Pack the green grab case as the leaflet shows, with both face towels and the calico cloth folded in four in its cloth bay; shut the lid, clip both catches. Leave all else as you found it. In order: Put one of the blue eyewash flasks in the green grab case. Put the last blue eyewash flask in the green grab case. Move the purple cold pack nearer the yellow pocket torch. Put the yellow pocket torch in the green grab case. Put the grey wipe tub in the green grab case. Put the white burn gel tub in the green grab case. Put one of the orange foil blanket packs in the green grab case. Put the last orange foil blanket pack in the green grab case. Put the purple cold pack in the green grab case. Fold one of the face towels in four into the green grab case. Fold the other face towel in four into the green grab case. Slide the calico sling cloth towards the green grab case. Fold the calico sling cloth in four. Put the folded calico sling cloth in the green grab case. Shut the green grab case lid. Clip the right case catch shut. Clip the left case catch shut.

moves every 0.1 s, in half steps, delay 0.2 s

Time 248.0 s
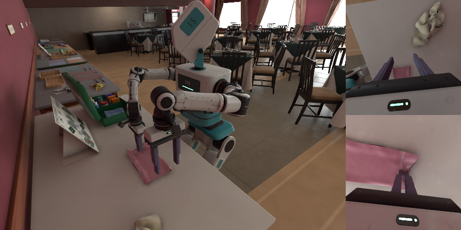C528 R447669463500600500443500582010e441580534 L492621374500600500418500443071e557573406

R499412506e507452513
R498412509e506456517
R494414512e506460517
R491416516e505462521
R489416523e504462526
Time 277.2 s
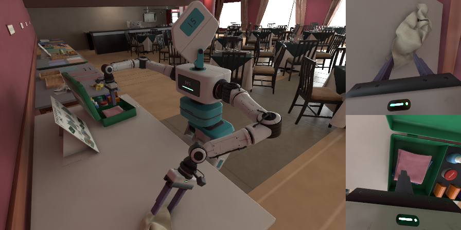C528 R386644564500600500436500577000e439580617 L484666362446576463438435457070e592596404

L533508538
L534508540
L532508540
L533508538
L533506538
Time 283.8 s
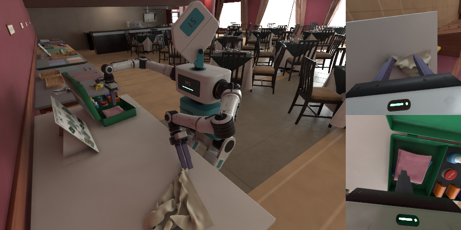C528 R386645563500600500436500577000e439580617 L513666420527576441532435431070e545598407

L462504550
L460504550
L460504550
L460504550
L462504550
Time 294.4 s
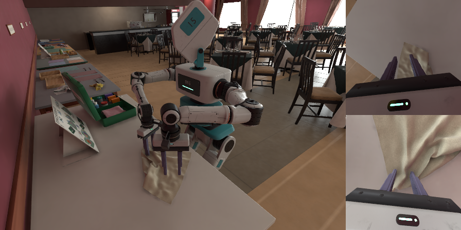C528 R462674461500600499446499416048e441588532 L496640386500600499400500503045e569582402

R453506527502488500497
R452506525502486500500
R454506525502486502500
R455506527502488502509
R453506527502488500500
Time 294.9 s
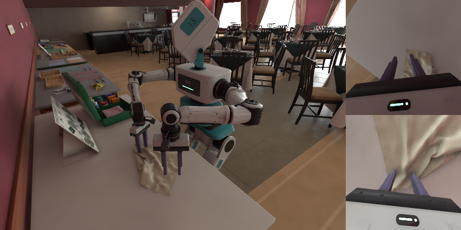C528 R450674468500600499456499410051e436588540 L496640387500600499400500503045e569582403

R452506525502488500500
R458506522502490500500
R468508520502490502500
R475506516502492502500
R480506513
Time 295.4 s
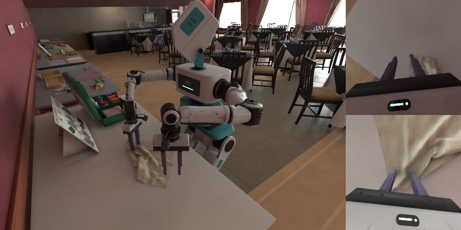C528 R438674473500600499466499406050e433589547 L496640386500600499400500503045e569582403

R489506507502498500500
hold
R498506502
hold
R498502502
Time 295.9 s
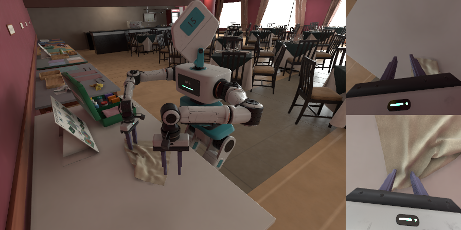C528 R434674475500600499471499404050e432589549 L496640386500600499400500503045e569582402

R503484503 L497506503
R509460504502502500500 L491510506
R524444505500510500500 L488516511
R537444508500520500500 L487520513502502500500
R543466509502528500500e504470499 L485522516
R543488507502534500500 L485520516e492498502
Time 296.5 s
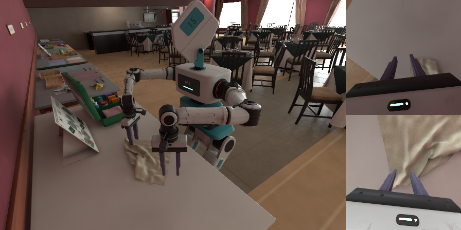C528 R438665477500600499465499406050e432586551 L494643388500600499400500503045e568583402

R542502505500536500500 L485520516
R542504505500534500500 L485520516500502500500
R543504507502534498500 L485522516
R543504507502536498500 L485522516
R543506507500534500500 L485520516
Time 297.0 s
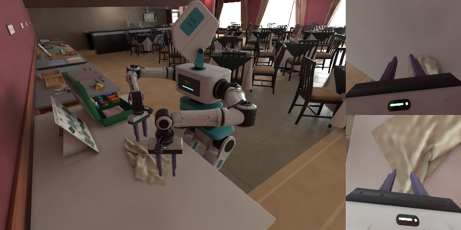C528 R450662478500600500438500422050e432581550 L490649393500600500400500504045e564584403

R543506507500534500497 L485520516500502500500
R543504507500536500500 L483520516
R542504505500536500500e508488488 L485522516
R542504505500534498500 L485522516500502500500
R543504507502534498500 L485520516
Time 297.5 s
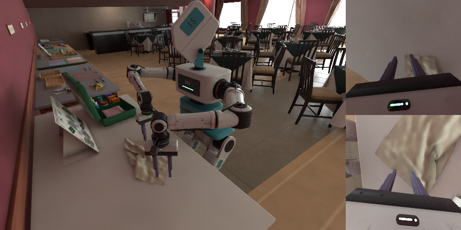C528 R461664480500600500415500447050e433580548 L485654397500600500400500505045e560586403

R543504507502534500500 L485520514
R543504507500534500500 L485520514
R543506507500534498500 L485522516500502502500
R540506505500536498500 L485520516
R542504505500536500500 L485520516500502500500
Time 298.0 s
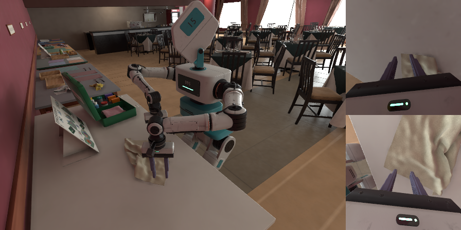C528 R473665482500600500403500477047e436578544 L481660401501600500400500506045e556588404

R542504505500534500500e514490478 L485520516
R532504505500526500500 L489516513
R522502505502518500500 L492510508
R513502501
R504500499500502498500 L498502500
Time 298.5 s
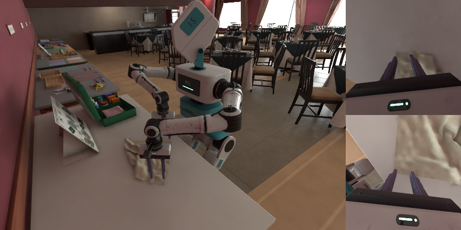C528 R483666483500600500400500506047e438577540 L478665405500600500400500508045e553590405

hold
hold
R502514500500498500500 L502514502500504500500
R504528499500496500500 L503528503500506500500
R503534497500494502500 L503536505500508500500
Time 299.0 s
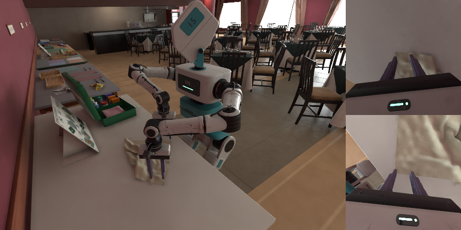C528 R484666483501600500400501509047e439577539 L477666405500600500400500508045e552590405

R502528498498494502500 L501532506500508500500
R500518500 L501520504
R500506502500498500500
hold
hold
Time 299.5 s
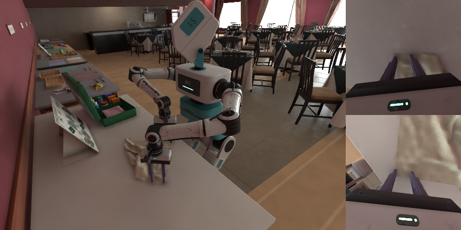C528 R485673483500600500400500505047e439581537 L478673406500600500401500513045e552594405

hold
R500502498
L502502500
R500504500 L502504500
hold
R500502502500500500497
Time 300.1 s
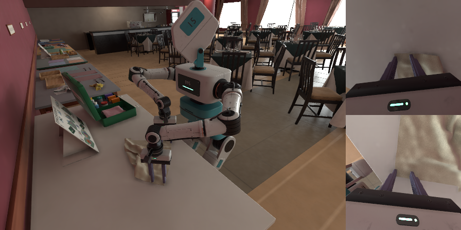C528 R485673483500600500400500504047e439581537 L478673406500600500401500513045e552594405

R500502500500500500490 L498502500500500500494
R500504500
L500504500
hold
hold
R500506500
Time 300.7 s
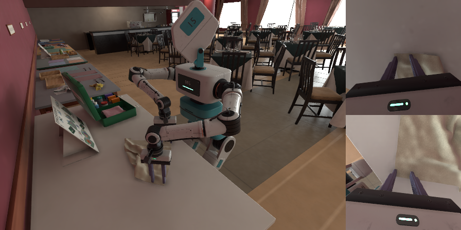C528 R485674483500600500400500504047e439581537 L478674406500600500401500513039e552594405

L500504498
hold
R500504500500500500496 L500504500500500500494
hold
hold
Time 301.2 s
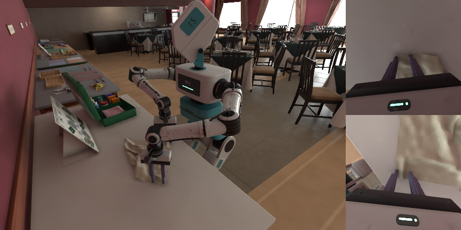C528 R485674483500600500400500504037e439581537 L478674406500600500401500513039e552594405

R500506500
hold
hold
R500504500500500500493 L500504500500500500494
hold
hold
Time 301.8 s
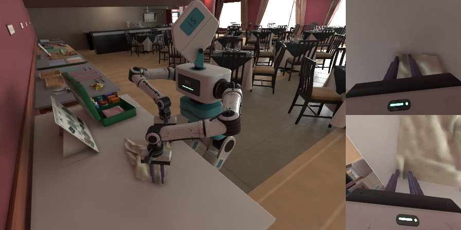C528 R485674483500600500400500504033e439581537 L478674406500600500401500513033e552594405

R500506500500500500504
hold
hold
R500504502502500500493 L500504500500500500494
hold
R500506500 L500504500502500500494
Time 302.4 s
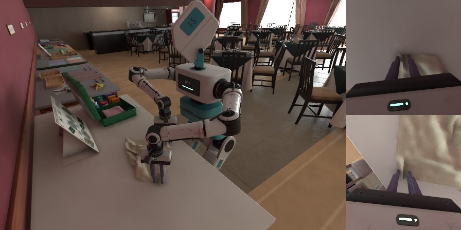C528 R485674483500600499400500504027e439581537 L478674406500600500401500513027e552594405

hold
hold
hold
R500504500500500500494 L500504500500500500493
hold
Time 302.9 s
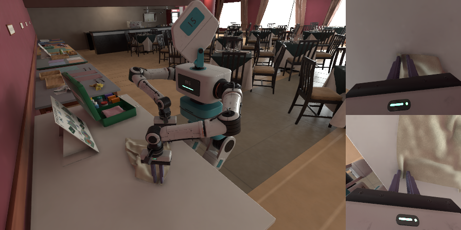C528 R485674483500600500400500504020e439581537 L478674406500600501401500513021e552594405

R500506500
L500504500500500500504
hold
hold
R500506500500500500493 L500504500500500500493
R500506500500500500493 L500504500500500500493
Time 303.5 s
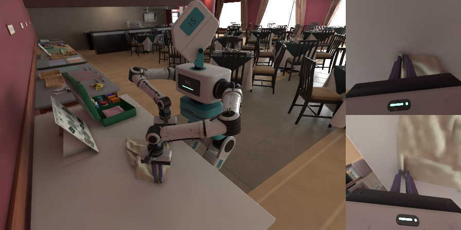C528 R485674483500600500400500504015e439581537 L478674406500600500401500513014e552594405

R500504500500500500493 L500504500500500500493
L500504500500500500495
R498506500500500500495
hold
hold
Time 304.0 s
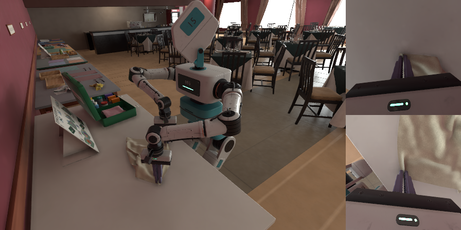C528 R485674483500600500400500504006e439581537 L478674406500600500401500513005e552594405

L500506498
hold
hold
L500504500
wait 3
R498502502 L500502500
R498490502e498488500 L500490500e498488500
R500472500e500472500 L500472500e498470500
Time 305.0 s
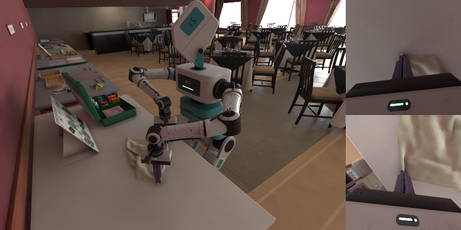C528 R485674483500600500400500504003e439581537 L478674406500600500401500513003e553594405

R502456500e500460502 L500456500e498460500
R502456500e498462502 L500456500e498464500
R498456498e498458502 L500456498e498460500
R498462500e500460500 L500462500e498460500
R500464500e500462500 L500462500e498462500
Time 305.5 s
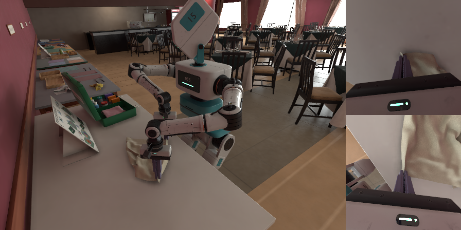C528 R485666483500600500400500504003e439574537 L478666406500600500401500513003e553587405

R500466500e500464500 L500464500e498464500
R500466500e500466500 L500466500e498466500
R500466500e498466500 L500468500e498466500
R500466500e500464500 L500466500e497464503
R500472500e500468500 L500472500e498466500
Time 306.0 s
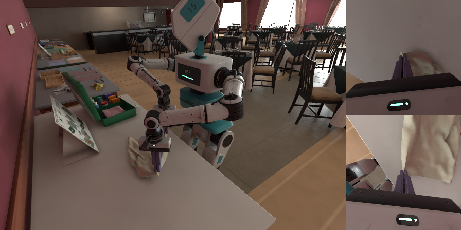C528 R485655483500600500400500504003e439563537 L478655406500600500401500513003e553576405

R500484500e500478498 L500484500e498478500
hold
hold
hold
hold
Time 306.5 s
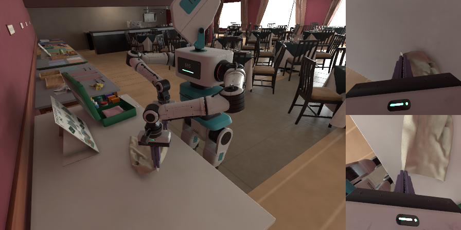C528 R485649483500600500400500504003e439556537 L478649406500600500401500513003e552569405

hold
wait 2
R500498500 L500498502
R497488505500498498500 L501488506500498500500
R490474512500496498500 L503474512500494498500
R484460522502494500500 L505458521500490498500
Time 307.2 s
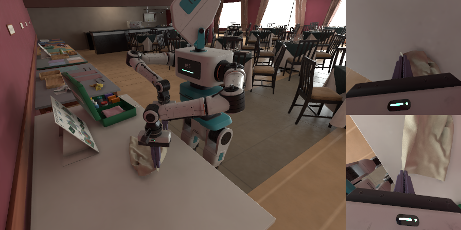C528 R485649483500600500400500504003e439557537 L478649407500600500401500513003e552569405

R478448528502490500500 L504448528500490500500
R476444530500490500500 L507444529502488500500
R476446532500490500500 L509444531502486500500
R476448532502488500500 L509448531500486498500
R476450532502488500500e494468544 L509450533500486498500
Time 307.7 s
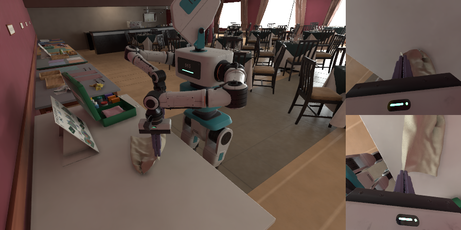C528 R480636490500600499400500496003e435551546 L480637413500600500400500504003e554565404

R476450532502488500500e494470546 L510450537502486500500
R474452532502488500500 L512450536502486500500
R474452532500488500500 L512452536500486500500
R474454532500486502500 L513454538500486500500
R476456532502486502500 L513456540502484500500
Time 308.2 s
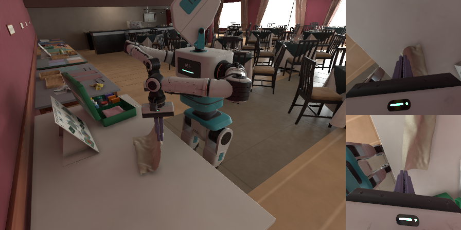C528 R473623498501600500401501485003e433544560 L483623422500600500400500490003e555559404

R476458532502486500500 L513456540502484498500e501474504
R476458532500486500500 L514458542500484498500e497468507
R477458534500486500500 L516460544500484500500
R477460534502484500500 L518460545502482500500
R476462532502484500500 L519460547502482500500
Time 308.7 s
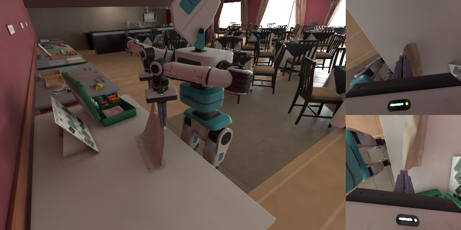C528 R466611508501600500404500472003e432541573 L486611434500600500403500476003e556552406

R476462532500484500500 L519462549500482500500
R477464534500484502500 L520464553500482498500
R479464535500484502500 L521464555502482498500
R479466533502484500500e507494539 L521464555502480500500
R479466533502482500500 L523466556500480500500
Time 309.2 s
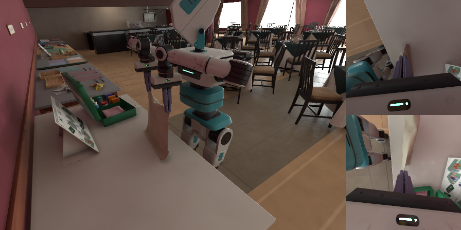C528 R460600517500600500409500458003e432540585 L492600447500600500409500459003e555546408

R478468532500482500500 L523470556500482500500
R483476526500486500500 L519476547502484500500
R488484519500490502500 L514484534502488500500
R494492510 L506492517
R498496502502498500500
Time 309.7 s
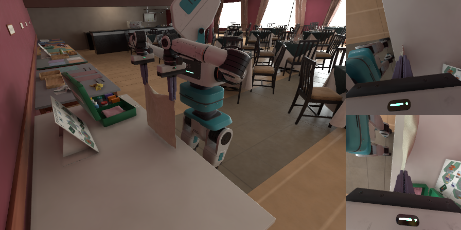C528 R455592525501600500417500445003e434541595 L498592461500600500417500445003e552538411

hold
L500500500
hold
L500500500500498500500
hold
